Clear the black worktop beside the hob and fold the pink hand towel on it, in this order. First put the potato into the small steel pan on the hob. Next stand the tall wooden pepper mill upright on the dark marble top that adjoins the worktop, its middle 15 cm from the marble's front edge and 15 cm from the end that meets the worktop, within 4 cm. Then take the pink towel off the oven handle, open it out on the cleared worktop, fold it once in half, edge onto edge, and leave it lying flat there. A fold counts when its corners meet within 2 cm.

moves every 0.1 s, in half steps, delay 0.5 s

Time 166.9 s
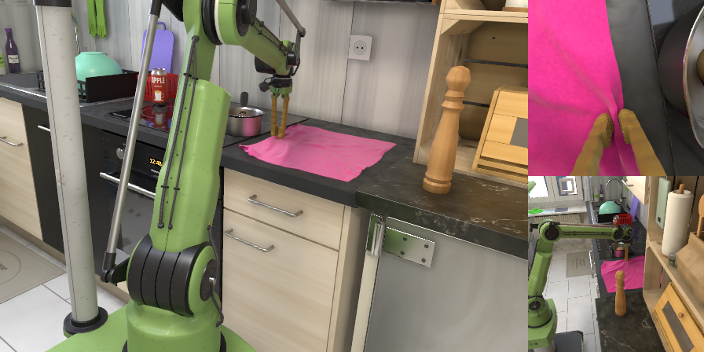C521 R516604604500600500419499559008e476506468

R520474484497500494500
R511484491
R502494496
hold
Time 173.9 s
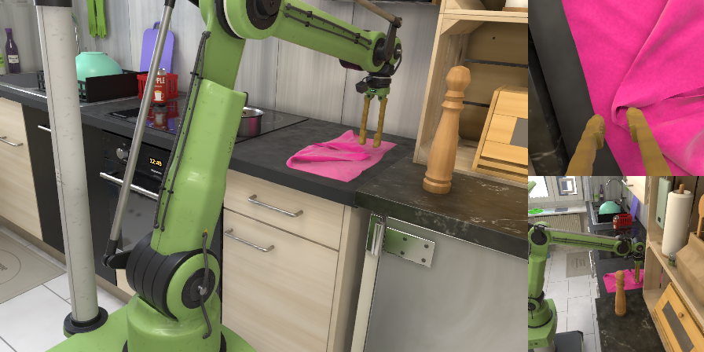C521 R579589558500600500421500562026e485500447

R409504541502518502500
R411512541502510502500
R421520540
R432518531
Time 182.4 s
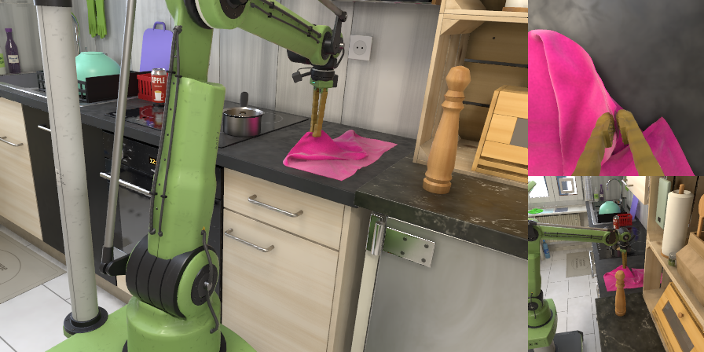C521 R543588568498600510467490594002e471496435

R511512435535512510500
R516534443531510509500
R521550450527508509500
R521554456525508507500
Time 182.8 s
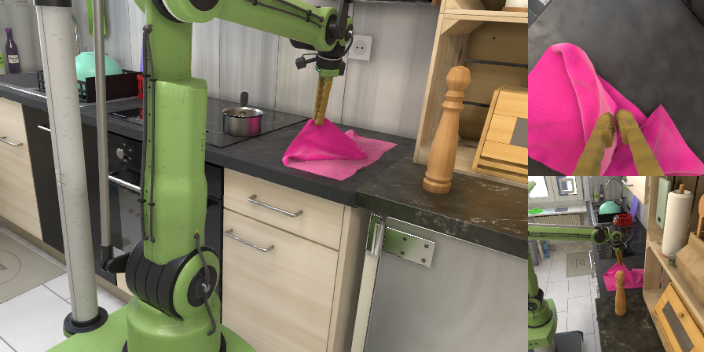C521 R542577557495596529476471593002e460495417

R523554458523508507500
R520550460521506506500
R517540470515504506500
R511528477510504503500
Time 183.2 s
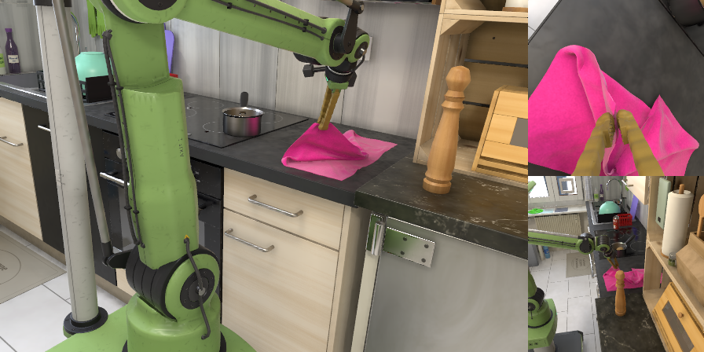C521 R545581544491585552487447584002e450496409

R503512486504502502500
hold
R498498500500500500500
hold
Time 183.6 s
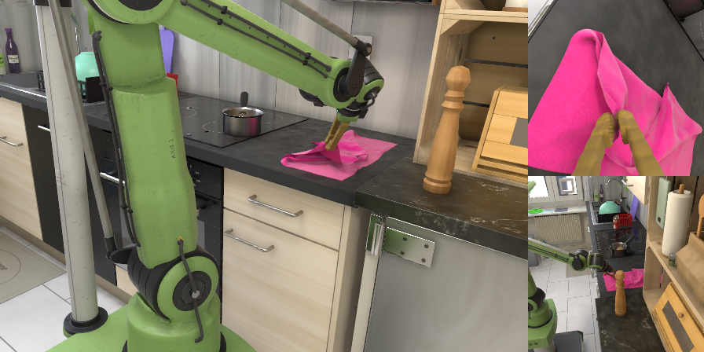C521 R550592536490574566494433574002e449496411

R498498498
hold
hold
hold
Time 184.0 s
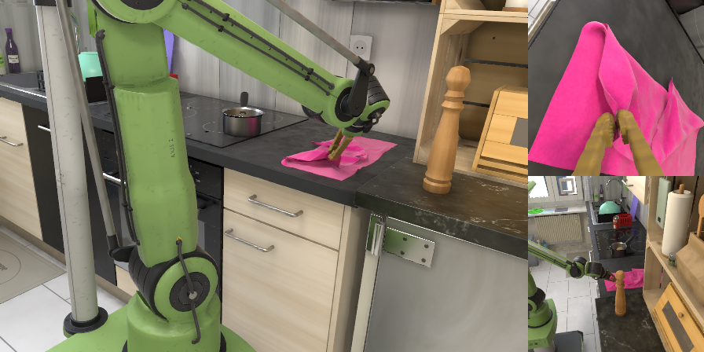C521 R551595534489572569496431572002e449496411

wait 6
R500498498
hold
hold
hold
hold
hold
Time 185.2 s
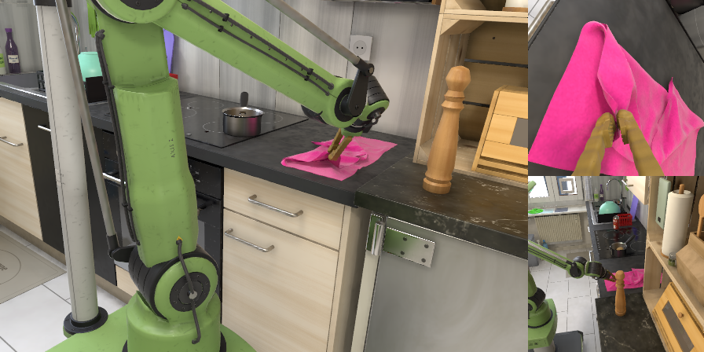C521 R551595534489572569496431572002e449496411

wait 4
R500504484
R501508472
R502512464
R502512464
R502514462
R502514464
R501512468
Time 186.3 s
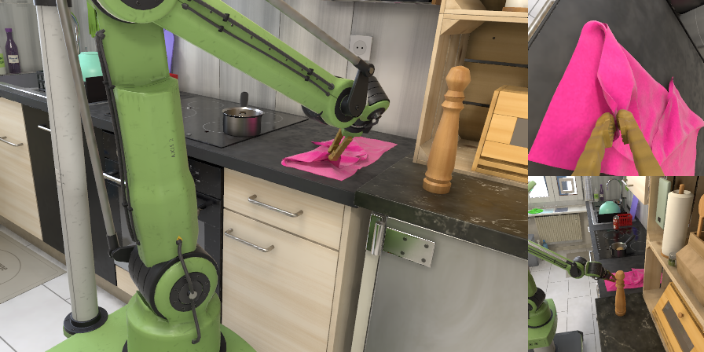C521 R552596533489572569496431572002e449496411

R501506474
R500502484
hold
hold
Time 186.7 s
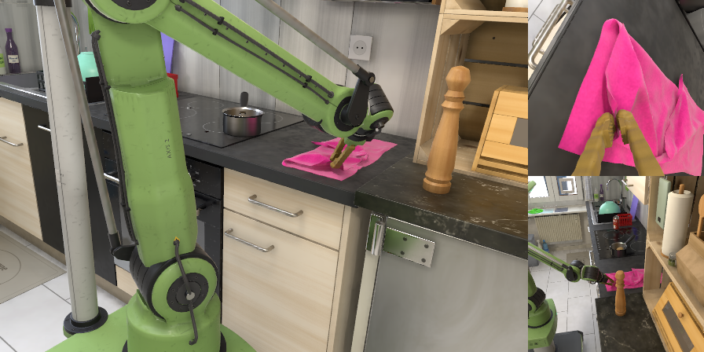C521 R552599525489572569496430572002e447496411

hold
hold
hold
hold
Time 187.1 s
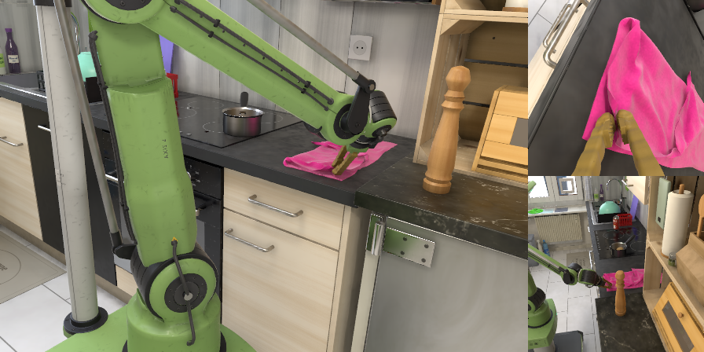C521 R553601521489572569496430572002e446496411

hold
hold
hold
hold
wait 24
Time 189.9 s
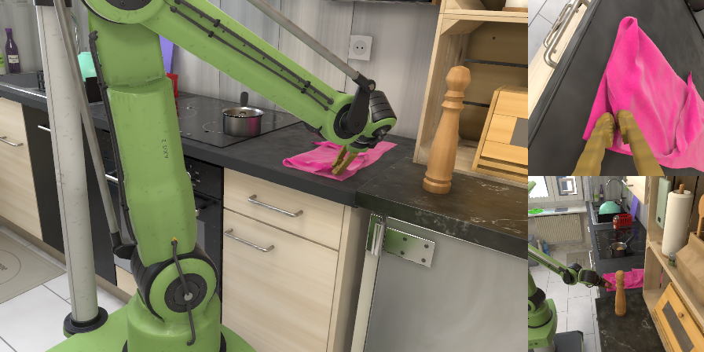C521 R553601521489572569496431572002e446496411

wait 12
R501498490
R502498482
R502498480
R504498482
hold
hold
hold
hold
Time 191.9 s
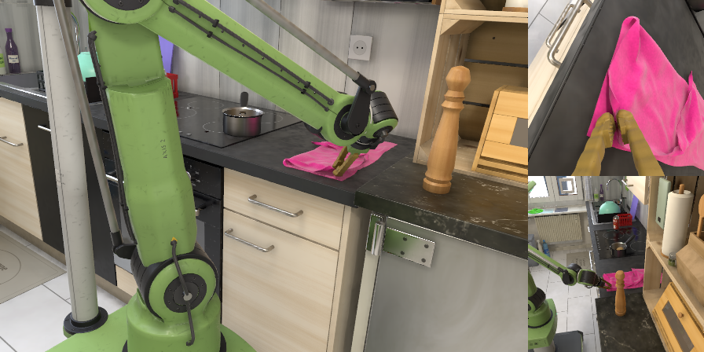C521 R553601519489572569496431572002e445496411

hold
hold
R498498498500500500523
hold
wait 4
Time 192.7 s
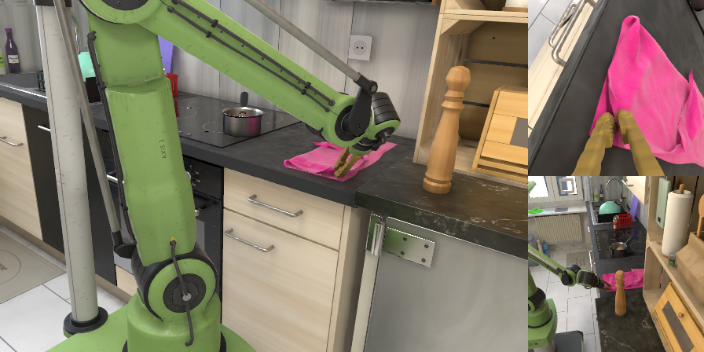C521 R554601518489572569496431572002e445496411

hold
hold
hold
hold
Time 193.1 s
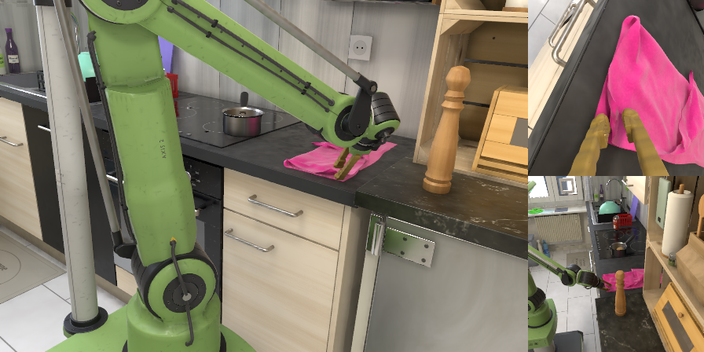C521 R554601518489572569496431572022e445496411

R500492484
R503482470
R504474460
R504470458498500500500
R502458460494498497500
R504448466488496495500
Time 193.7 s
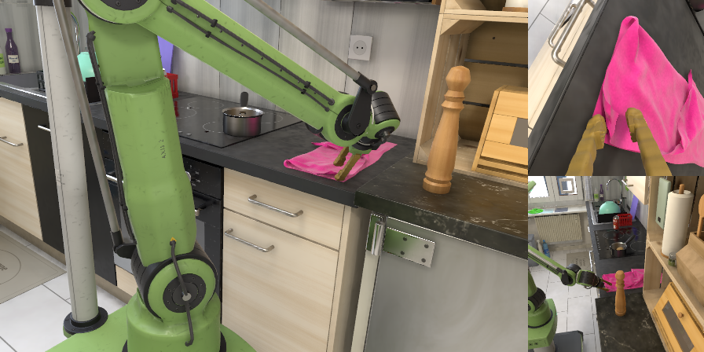C521 R554600517489572569496431572025e444496411

R502444478483494492500
R501446490481494492500
R498456496485494494500
R498470496488496497500
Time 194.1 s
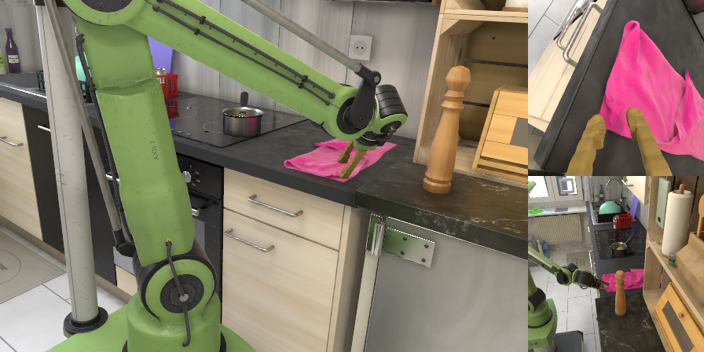C521 R555594509490573567495432573026e438497410

R500484496494498497500
R498492498
hold
hold
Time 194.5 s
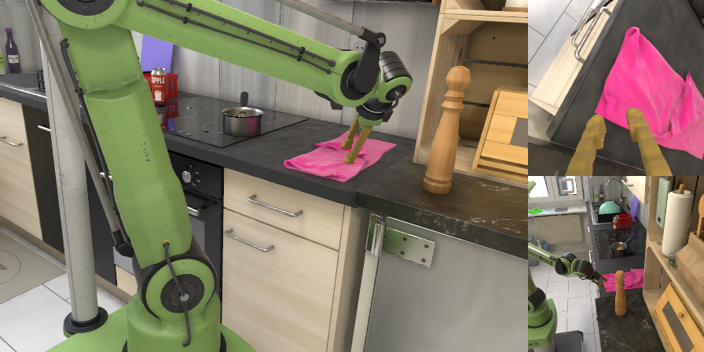C521 R555583506491581557489442581026e434499407

R498506504490502499519
R497514512476502497500
R496522522462504496500
R495526526452504495500
R493532529448506494500
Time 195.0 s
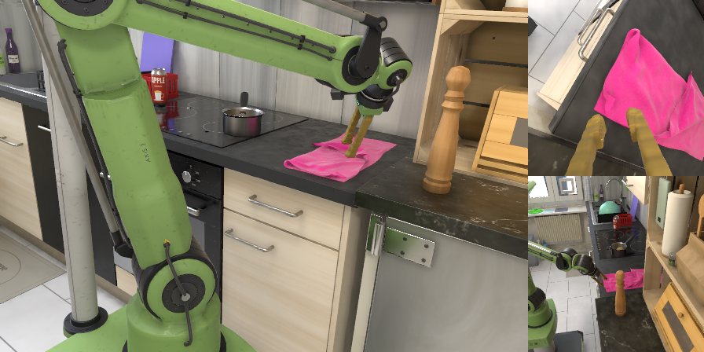C521 R555581506491583555487444582026e434499407

R495536530448506494500
R495542524456504495500
R496548516468504497500
R495548506484502500500
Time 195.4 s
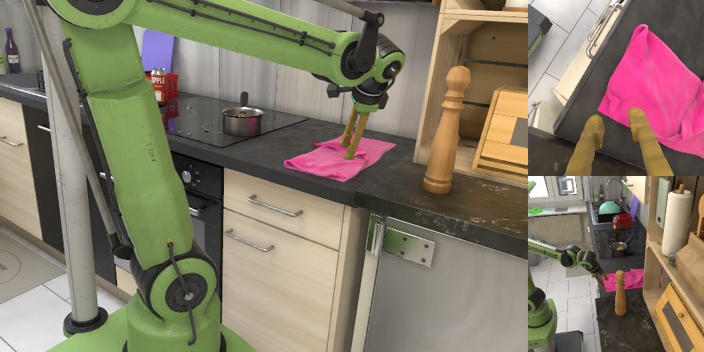C521 R555585510495592538488462592037e441497406

R498544500
R500530486
R499516476500500500500
R499504468
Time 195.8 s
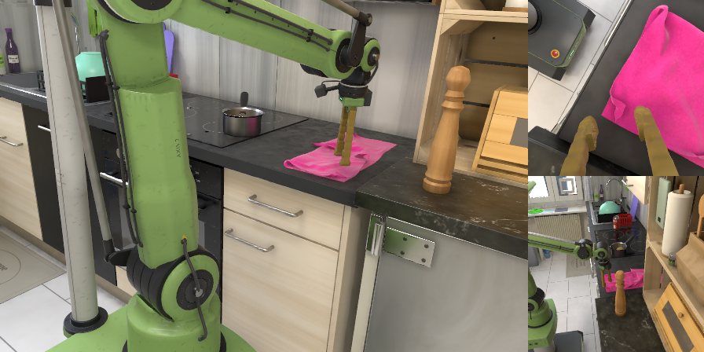C521 R554594516500600505490495599045e455495413

R502500466
R502498464
R501500468
R500502478
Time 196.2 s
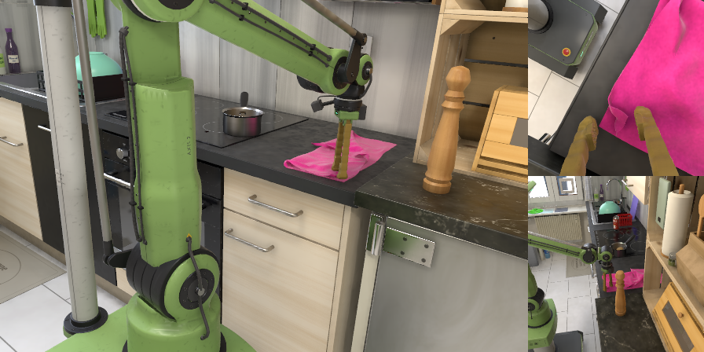C521 R553603515500600500491500600045e457495415

R499504490
R498492496
R498474502500498500500
R495452512500494500500
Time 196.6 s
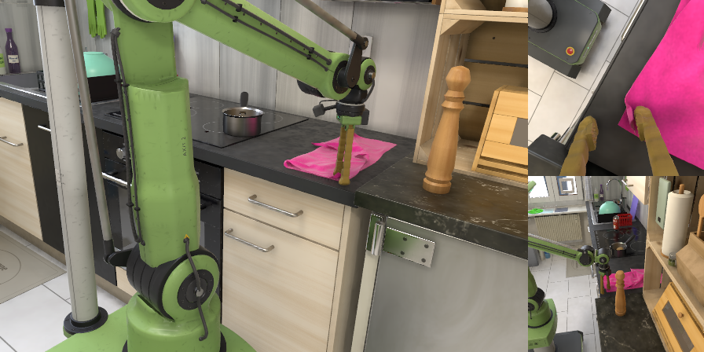C521 R554603508500600500491500600045e454495412

R492436521500488500500
R487424529500484500500
R487422531500484500500
R489436525500486500500
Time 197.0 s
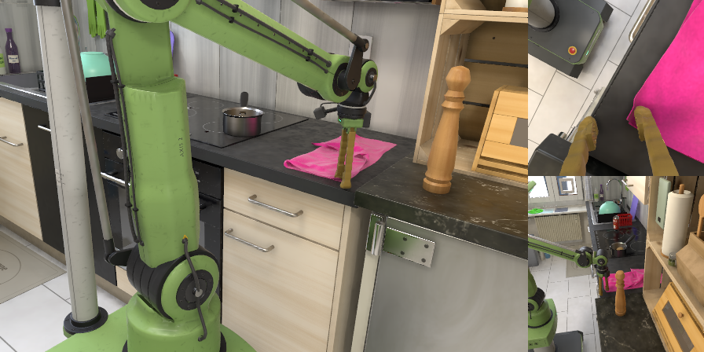C521 R554603506500600500491500600045e453496412

R494456517502490500500
R497476508
hold
hold
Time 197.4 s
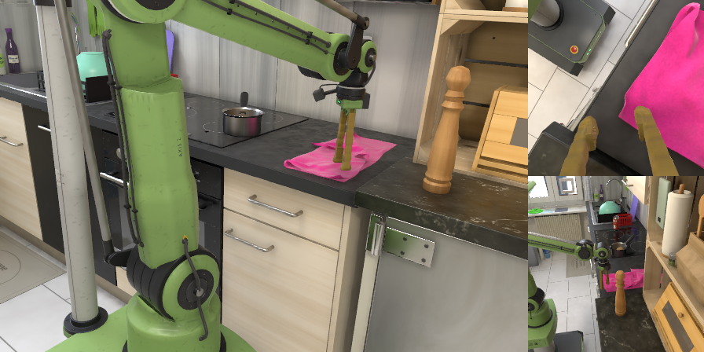C521 R552589511500600500482500598045e452496410

hold
R498496518500486500481
R496496542500470500500
R495496570500456500500
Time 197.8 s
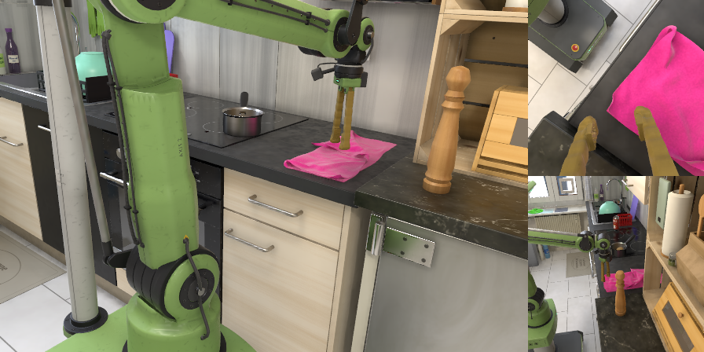C521 R551582515500600500476500597045e452496410

R493492584500444500500
R494492596502436500500
R491492600502432500500
R491494602502432500500
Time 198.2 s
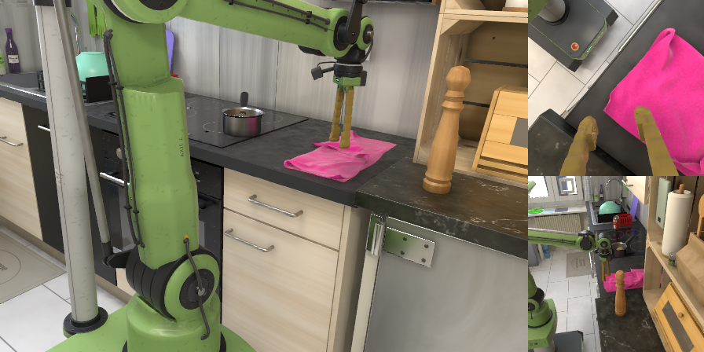C521 R551581519500600500466500594044e454495412

R493494604502432500500
R495496602502432502500
R495502604502434502500
R495510606502436500500
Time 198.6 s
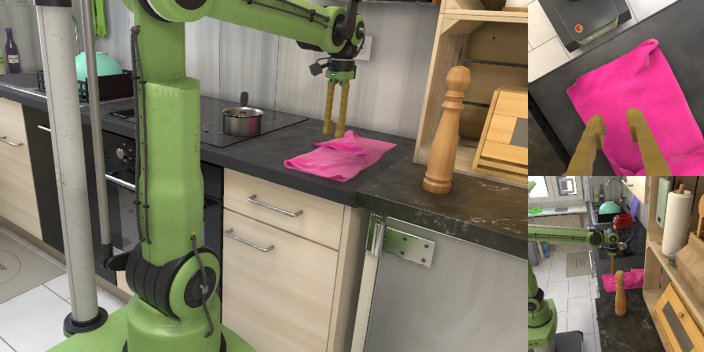C521 R549580538500600499429501571026e463495422

R495514604502438500500
R496520594502446500500
R497522580502456500500
R498518560502468500500
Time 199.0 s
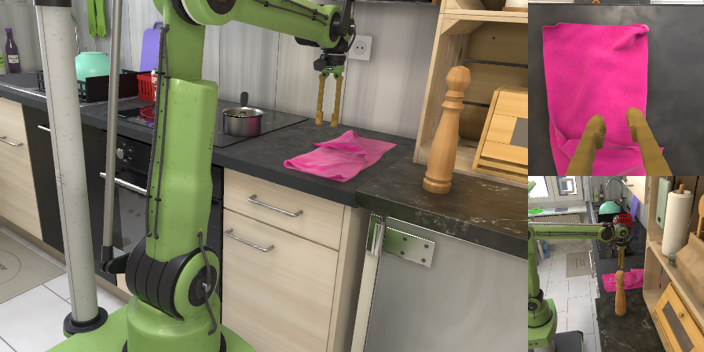C521 R547580560500600499404500529026e472497437

R500512540502480500500
R498504518502490500500
hold
hold
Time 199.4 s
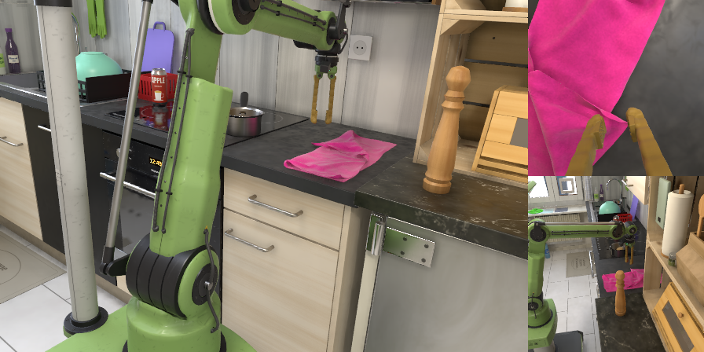C521 R546585581500600499401500489026e479501453

R498498498502500500500
hold
R500506500500498500500
R502526504500496500500
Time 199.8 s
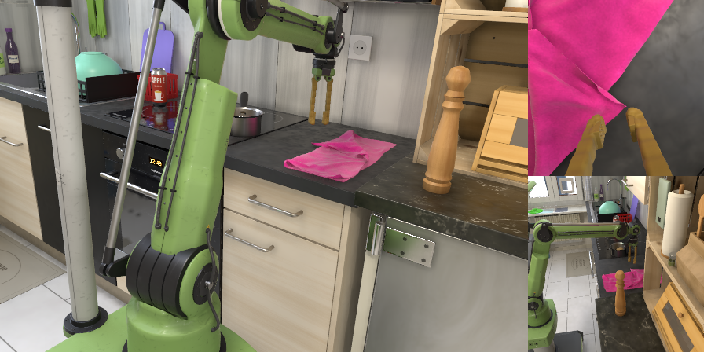C521 R546587586500600499402500480026e481502458

R503548508500492500500
R503562508500490500500
R501562506500492500500
R500550502
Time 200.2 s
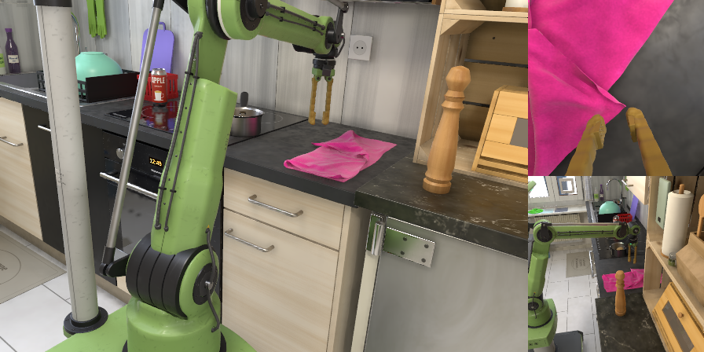C521 R546587586500600500402500479026e481502457

R498534500
R500522500
R498512498
hold
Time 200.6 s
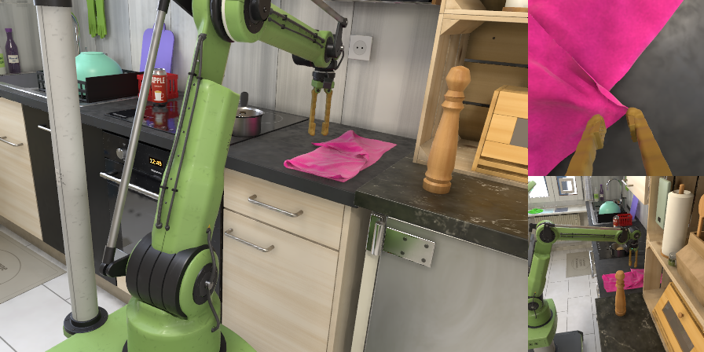C521 R547599588500600500404500473026e482504461

hold
R500506500500500500490
R500506498500500500490
R500506498500500500490
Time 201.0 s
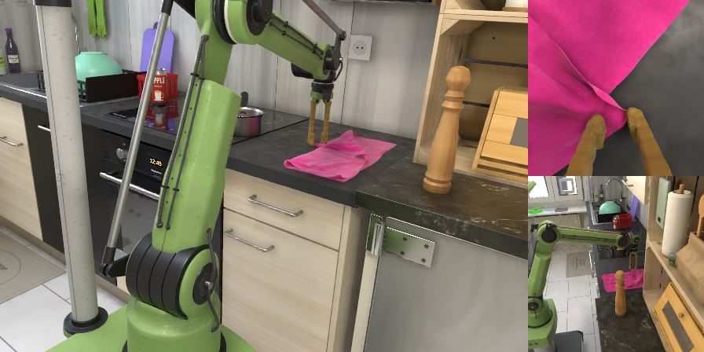C521 R547604588500600500404500473026e483504462

R498506500500500500490
R498506500500500500492
R498506500500500502494
hold
R500506500500500500495
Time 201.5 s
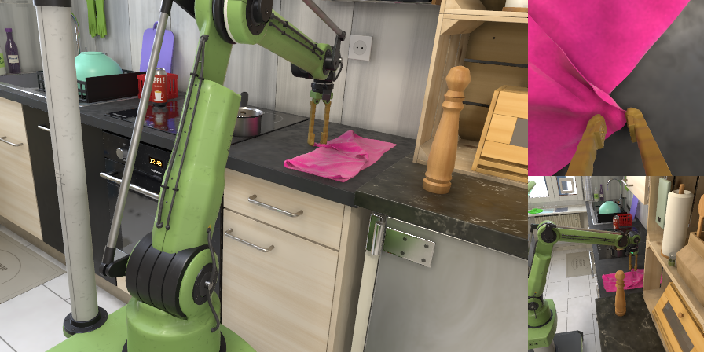C521 R547604588500600500404500473018e483504462

hold
hold
hold
hold
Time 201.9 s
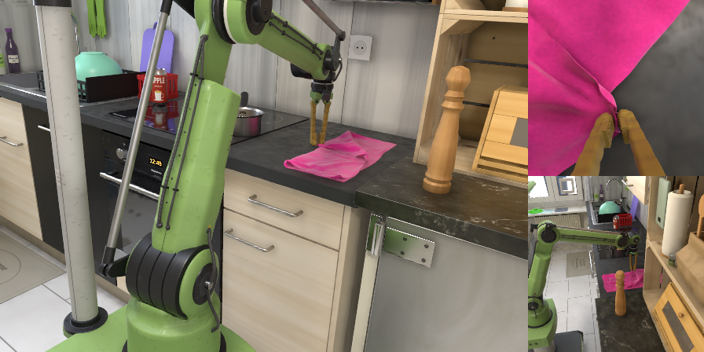C521 R547604588500600500404500473003e483504462

hold
hold
hold
hold
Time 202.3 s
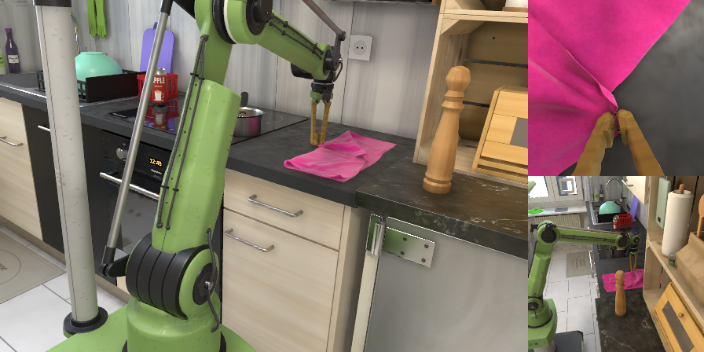C521 R547604588500600500404500473002e483504462

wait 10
R502486498
R504466498
R510444497500502500500
R516432498500504500500
R530428501500506500500
R542432506500506500500
R553438512
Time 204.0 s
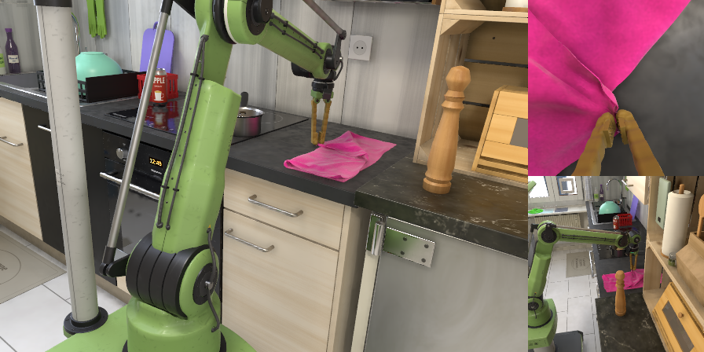C521 R547602588500600500404500473002e483504462

R559442512500504498500
R563448515502504498500
R569456517502504498500
R574474518500504500500
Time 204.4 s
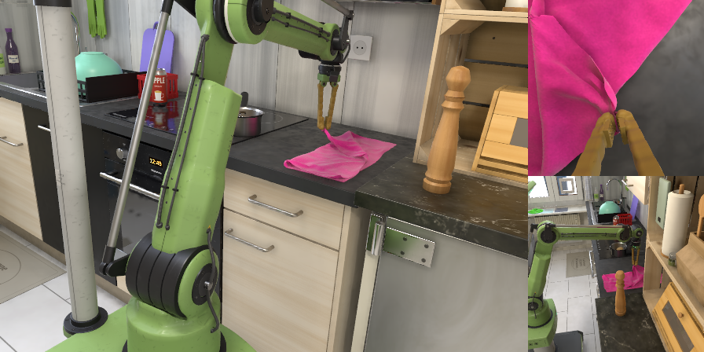C521 R553588589500600500403500476002e485505462

R577492516500504500500
R575516514500504498500
R569532511500504498500
R565544511500506498500
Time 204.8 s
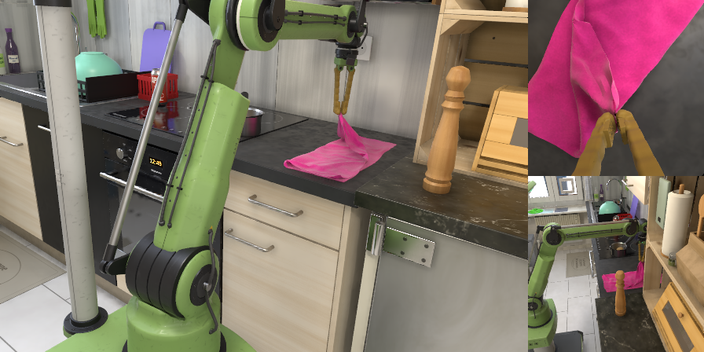C521 R567577593500600500402500479002e491509468

R561544509
R546536507502504498500
R532524503
R514510501
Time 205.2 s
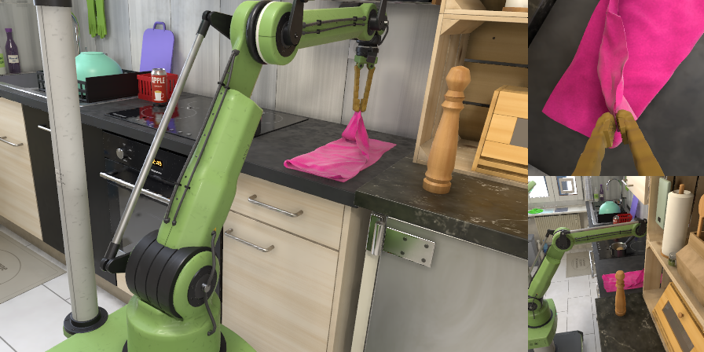C521 R582579597500600500402500482002e501516477

R506502501
hold
hold
hold
